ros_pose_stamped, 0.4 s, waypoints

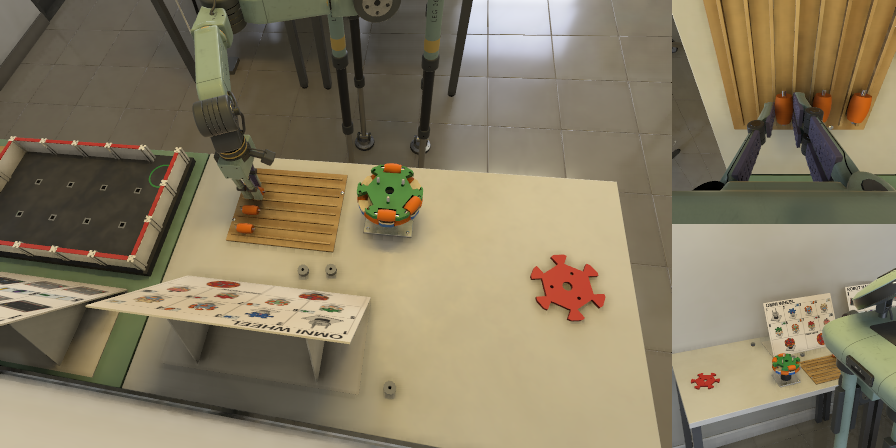R 665 -248 33, 0 0 -100, 100 0 0, 22. Base. Camera 1153 135 838, -45 -18 -88, -17 98 -12
pose: {position: {x: 0.6651, y: -0.2477, z: 0.0332}, orientation: {x: 0.705, y: 0.709, z: 0.001, w: 0.002}}
gripper: {position: 0.0222}
base: {forward: 0.0000, left: 0.0000, turn_left: 0.000}

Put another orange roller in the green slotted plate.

pose: {position: {x: 0.6613, y: -0.1308, z: 0.0932}, orientation: {x: 0.547, y: 0.837, z: 0.000, w: 0.000}}
gripper: {position: 0.0004}
